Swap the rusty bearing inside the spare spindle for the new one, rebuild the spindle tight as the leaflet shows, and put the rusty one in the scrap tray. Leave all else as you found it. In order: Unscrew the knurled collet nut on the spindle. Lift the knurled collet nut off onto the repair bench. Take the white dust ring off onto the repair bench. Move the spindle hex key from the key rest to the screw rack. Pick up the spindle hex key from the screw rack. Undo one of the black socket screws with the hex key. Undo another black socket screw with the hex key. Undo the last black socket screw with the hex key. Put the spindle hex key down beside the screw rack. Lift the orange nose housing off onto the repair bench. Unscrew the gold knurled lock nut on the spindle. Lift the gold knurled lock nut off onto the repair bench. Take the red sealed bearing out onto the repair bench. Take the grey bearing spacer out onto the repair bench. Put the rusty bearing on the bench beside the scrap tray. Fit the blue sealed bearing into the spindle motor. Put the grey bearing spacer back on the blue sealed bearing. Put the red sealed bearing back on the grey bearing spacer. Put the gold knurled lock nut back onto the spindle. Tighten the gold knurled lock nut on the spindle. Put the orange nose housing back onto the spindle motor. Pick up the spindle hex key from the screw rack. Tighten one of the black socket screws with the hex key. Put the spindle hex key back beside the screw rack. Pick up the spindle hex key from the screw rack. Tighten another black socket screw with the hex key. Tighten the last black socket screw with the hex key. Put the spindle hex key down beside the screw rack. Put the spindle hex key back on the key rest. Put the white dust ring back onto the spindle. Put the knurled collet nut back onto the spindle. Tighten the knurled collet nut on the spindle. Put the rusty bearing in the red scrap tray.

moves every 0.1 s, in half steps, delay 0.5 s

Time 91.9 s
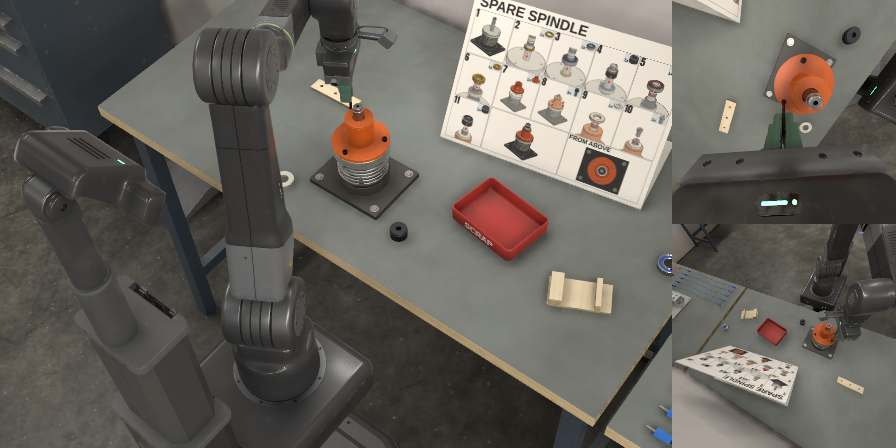C551 R481791556500600500492500400004e451697475

R502500499500474500500
hold
hold
R500492497
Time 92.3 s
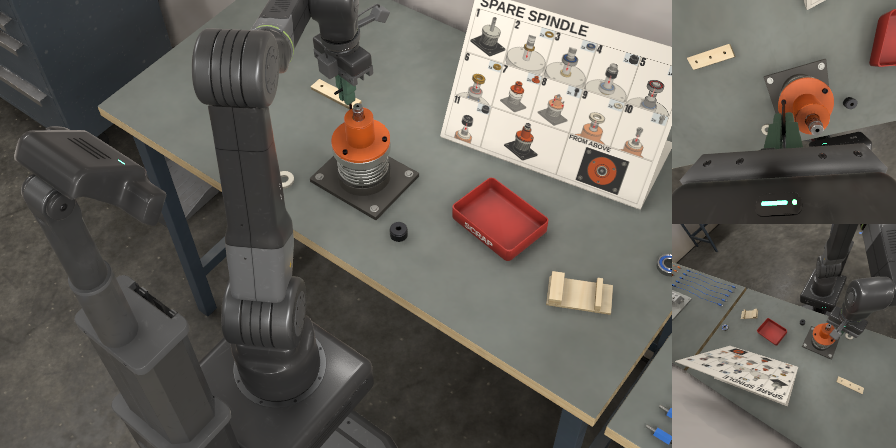C551 R482791555500600501572500430004e451697474

R502486499502508499500
R499486498502550499500
R497494500500594500500
R497498503500614500500
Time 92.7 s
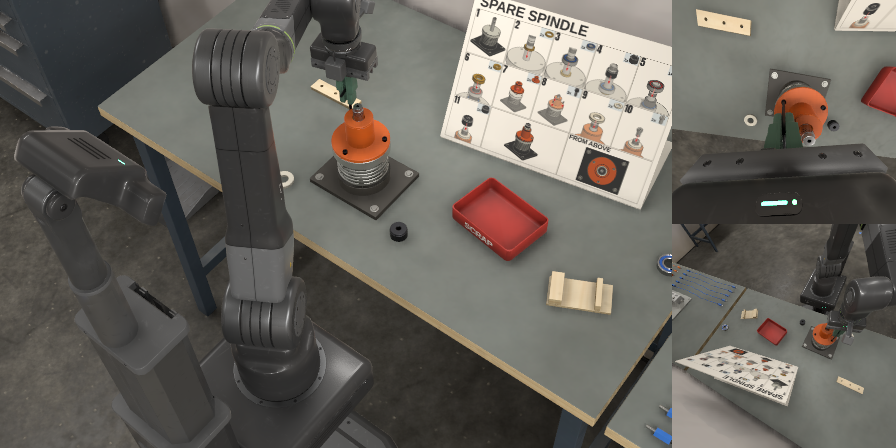C551 R482791554500600500590500457004e451697474

R498500504500618500500
R498500504500618500500
R498498504500618500500
R500498503500618500500
